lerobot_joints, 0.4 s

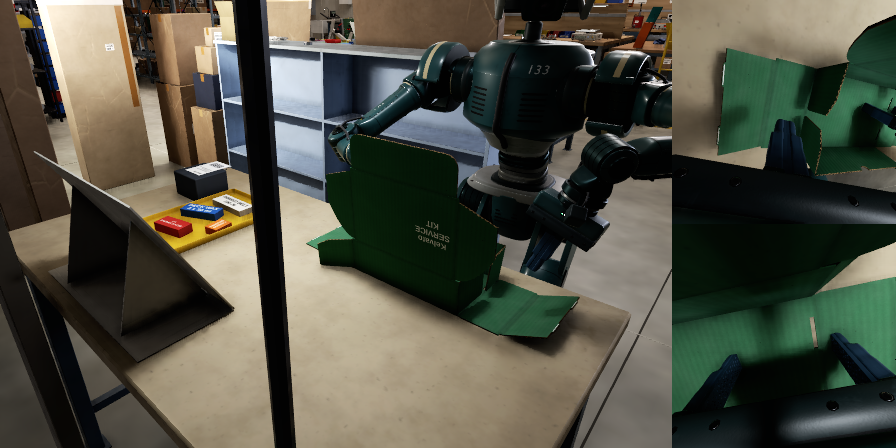R joints 58 24 -71 96 -127 93 -116, 473 -73 16, 16 0 -99, 2 -100 0, 104. L joints 84 64 -89 110 -86 68 -137, 451 231 116, 13 -32 -94, -5 -95 31, 0. Torso joints 369. Base. Camera 1195 443 527, -66 -61 -43, -67 74 -1
{"right_j1.pos": 57.7, "right_j2.pos": 23.9, "right_j3.pos": -71.0, "right_j4.pos": 95.9, "right_j5.pos": -127.0, "right_j6.pos": 92.9, "right_j7.pos": -116.4, "right_grip.pos": 95, "left_j1.pos": 84.4, "left_j2.pos": 64.0, "left_j3.pos": -89.2, "left_j4.pos": 110.1, "left_j5.pos": -86.2, "left_j6.pos": 68.2, "left_j7.pos": -136.8, "left_grip.pos": 0, "t1.pos": 368.8, "forward.pos": 0.0, "left.pos": 0.0, "turn_left.pos": 0.0}

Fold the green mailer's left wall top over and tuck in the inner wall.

{"right_j1.pos": 56.9, "right_j2.pos": 23.9, "right_j3.pos": -72.0, "right_j4.pos": 94.9, "right_j5.pos": -127.3, "right_j6.pos": 92.2, "right_j7.pos": -117.3, "right_grip.pos": 95, "left_j1.pos": 83.9, "left_j2.pos": 65.2, "left_j3.pos": -89.1, "left_j4.pos": 108.9, "left_j5.pos": -85.7, "left_j6.pos": 68.8, "left_j7.pos": -138.8, "left_grip.pos": 0, "t1.pos": 368.0, "forward.pos": -0.1, "left.pos": 0.0, "turn_left.pos": 0.0}
